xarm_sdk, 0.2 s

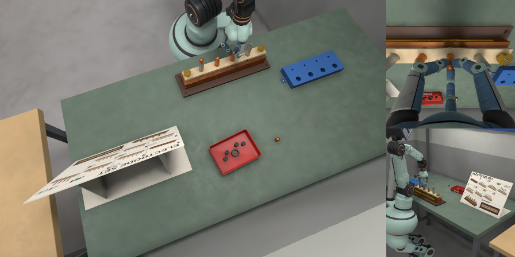R 181 80 116, 5 1 -100, 35 94 3, 10, tips 0 -13 146, 10 6 145, -12 7 145. Base. Camera 670 -168 760, -30 4 -95, 19 98 -2
arm.set_servo_cartesian([181.2, 80.0, 115.9, 178.5, 2.6, 159.4])
arm.set_gripper_position(57)
arm.move_thumb(0.0, -13.1, 145.5)
arm.move_index(9.9, 5.6, 145.4)
arm.move_middle(-11.9, 7.1, 145.5)
base.move(0.0, 0.0, 0.0)

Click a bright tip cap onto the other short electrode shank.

arm.set_servo_cartesian([181.2, 80.0, 116.9, 178.5, 2.5, 159.4])
arm.set_gripper_position(0)
arm.move_thumb(0.0, -0.8, 139.4)
arm.move_index(-6.0, -3.5, 135.4)
arm.move_middle(4.2, -2.5, 136.2)
base.move(-0.1, -0.1, 0.0)
